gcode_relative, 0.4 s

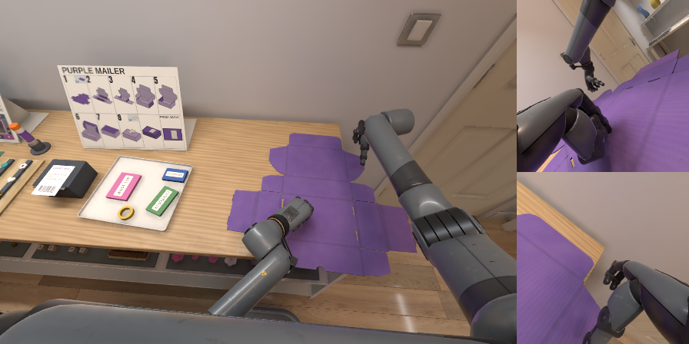R 713 -332 859, -12 1 -99, 99 -5 -12, 95, tips 19 -28 115, 27 81 105, 6 85 111, -16 79 106. L 435 -119 836, 36 -32 -88, -67 57 -48, 0, tips 23 -44 80, 23 -43 122, 6 -44 75, -13 -40 67. Base. Camera 123 5 1483, 59 5 -81, 8 -100 0

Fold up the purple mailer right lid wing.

T1 G91 G1 X-3.3 Y1.9 Z-13.0 A0.1 B2.1 C0.0 S94.9
